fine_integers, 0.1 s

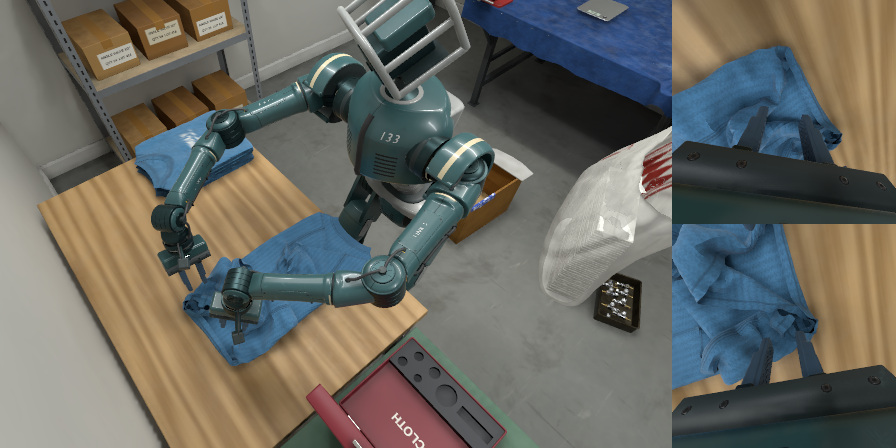R 616 -112 898, 9 26 -96, 99 -7 8, 30. L 603 47 887, 17 -17 -97, 69 -68 24, 40. Base. Camera 696 541 1871, -39 -46 -80, -76 65 0
61572,-11249,89780,-21740,-20497,-3778,2987,60275,4677,88702,26887,11290,1323,4045,0,0,0

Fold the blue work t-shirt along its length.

61480,-11404,89535,-22704,-18534,-3713,2986,60240,4665,88406,27115,11370,1157,4045,6,0,0
